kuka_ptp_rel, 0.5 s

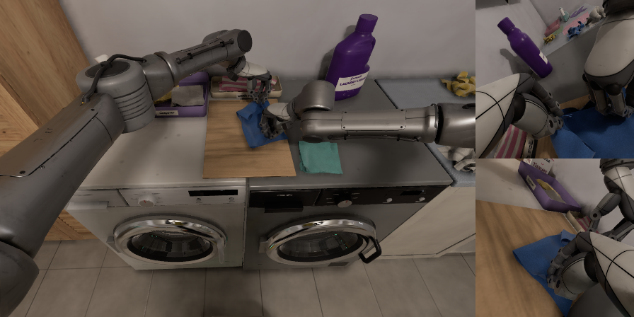R joints 70 52 -86 104 48 -39 49, 696 -109 21, 4 3 -100, 80 60 5, 0, tips 18 47 131, 24 61 133, 7 64 134, -11 62 131. L joints 84 16 -71 43 108 -49 -37, 814 -77 79, 4 -11 -99, -36 93 -12, 0, tips 18 -45 133, 24 -59 136, 6 -60 135, -11 -54 131. Torso joints 703. Base. Head 0 49. Camera 135 -1 549, 66 0 -76, 0 -100 0

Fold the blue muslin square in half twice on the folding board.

R: PTP_REL {A1 -0.54, A2 -0.02, A3 0.45, A4 -0.12, A5 -0.86, A6 0.52, A7 0.30}
R: SET_thumb({thumb_x 0.9, thumb_y 4.1, thumb_z -1.4})
R: SET_index({index_x 0.0, index_y -4.3, index_z -0.8})
R: SET_middle({middle_x 0.0, middle_y -3.1, middle_z -1.0})
R: SET_ring({ring_x 0.0, ring_y -3.2, ring_z 0.0})
L: PTP_REL {A1 0.00, A2 0.04, A3 -0.02, A4 0.08, A5 -0.01, A6 0.02, A7 0.04}
